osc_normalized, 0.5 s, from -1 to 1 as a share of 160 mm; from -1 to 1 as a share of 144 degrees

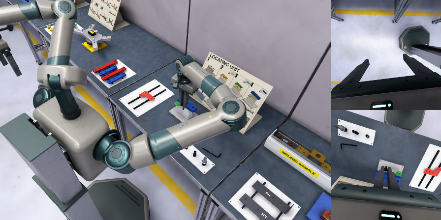R 546 -184 159, 2 -2 -100, 4 100 -2, 12. L 78 571 315, 0 0 -100, 0 -100 0, 128. Base. Camera -199 -664 1069, 53 43 -73, 63 -78 0

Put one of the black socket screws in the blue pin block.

[0.362, 0.350, 0.022, -0.008, 0.003, 0.267, 1.00, 0.002, 0.005, -0.003, 0.000, 0.000, 0.000, -1.00, 0.000, 0.000, 0.000]
